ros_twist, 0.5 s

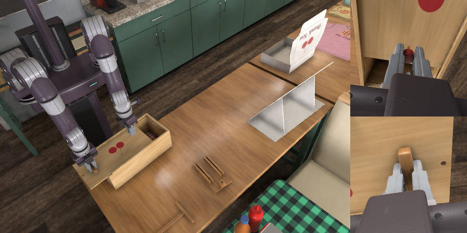R 426 -134 130, 0 -1 -100, 9 -100 1, 15. L 405 99 176, 0 0 -100, -100 -9 0, 16. Base. Camera 1240 -154 1092, -60 36 -71, 60 79 -10

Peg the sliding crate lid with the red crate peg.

right_twist: {linear: {x: -0.004, y: 0.070, z: -0.002}, angular: {x: 0.00, y: 0.00, z: 0.00}}
right_gripper: {position: 0.000}
left_twist: {linear: {x: 0.000, y: 0.009, z: 0.000}, angular: {x: 0.00, y: 0.00, z: 0.00}}
left_gripper: {position: 0.000}
cmd_vel: {linear: {x: 0.000, y: 0.000}, angular: {z: 0.000}}
